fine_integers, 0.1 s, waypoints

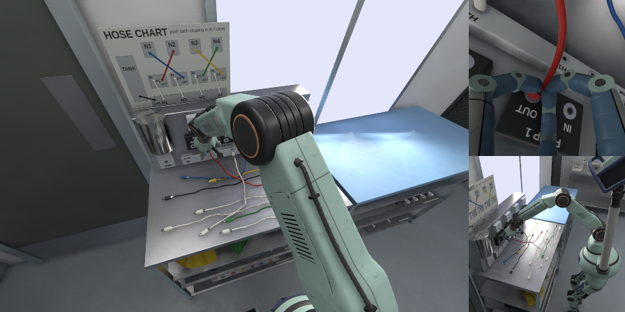R 671 156 135, 49 -3 -87, -1 100 -3, 3, tips 0 -15 132, 9 1 133, -1 4 133. Base. Head -15 45. Camera 47 189 695, 69 -18 -70, -26 -97 0
67092,15626,13507,-224,26253,-423,282,0,-1515,13228,928,121,13258,-78,364,13275,0,0,0,-2618,7842

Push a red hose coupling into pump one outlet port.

67930,16029,13410,-337,26282,-428,0,0,-802,12833,-495,-268,12542,603,-307,12480,14,-8,-5,-2637,7841
